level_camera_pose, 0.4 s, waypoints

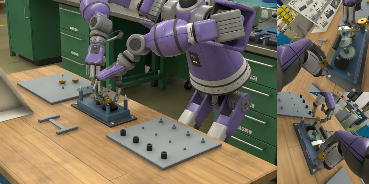R -149 570 1674, 0 100 1, -20 1 -98, 32, tips 15 23 124, 23 70 125, 7 71 125, -10 40 66. L -97 569 1489, 0 100 -1, 100 0 -4, 32, tips 15 -24 125, 24 -70 125, 7 -71 125, -10 -40 66. Base. Camera 662, 0 34 94, 100 -1 0
R463643668500600501480501402032t500500500i500500500m500500500r500500500 L476642622500600499600500496032t500500500i500500500m500500500r500500500 B500500500

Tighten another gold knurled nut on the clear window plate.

R462642668499600500529501404033m500501500 L476642622500600499590500544032m500500499r500500499
